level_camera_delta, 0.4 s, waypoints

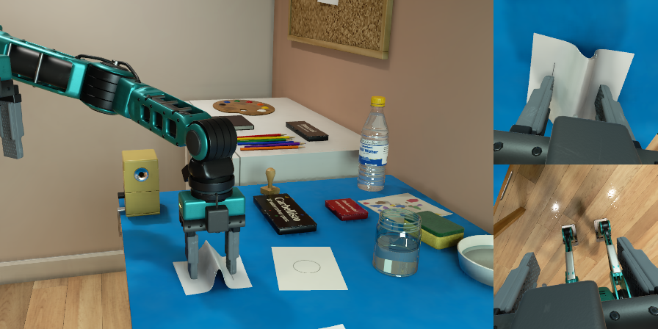R -332 188 626, 0 100 0, -50 0 -87, 94. L -49 402 756, 0 100 0, -96 0 -27, 52. Camera 415, 0 29 96, 100 -2 0

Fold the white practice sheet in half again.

R500500500 L501495500500500500480
